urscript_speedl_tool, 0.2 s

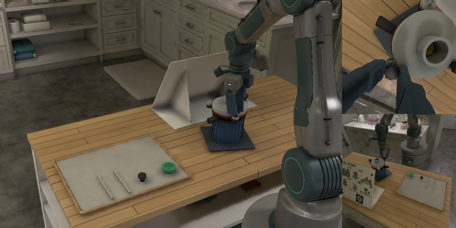R 244 640 1219, 9 99 11, 62 -14 77, 24. Camera 805, 1 48 88, 100 -2 0

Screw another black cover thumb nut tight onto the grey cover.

speedl(in_tool([0.002, 0.006, 0.002, 0.00, 0.00, 0.00]), a=5)
rq_move(144)
